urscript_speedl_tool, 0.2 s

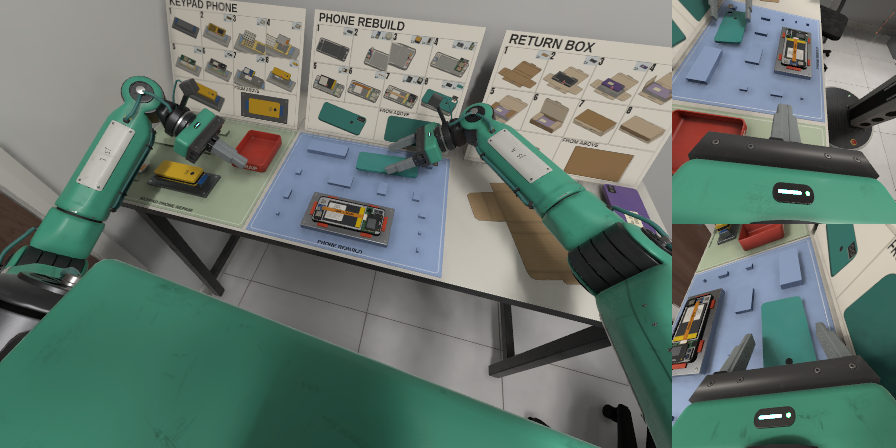R 148 502 571, -82 56 12, 22 11 97, 91. L -214 436 482, 79 57 -22, -27 0 -96, 0. Base. Camera 534, 0 81 58, 100 0 0

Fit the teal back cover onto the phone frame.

speedl(in_tool([-0.021, 0.002, 0.036, 0.02, 0.04, -0.04]), a=5) # right
rq_move(48) # right
speedl(in_tool([0.000, 0.000, 0.000, 0.00, 0.00, 0.00]), a=5) # left
rq_move(254) # left
set_base([0.000, 0.000, 0.00])
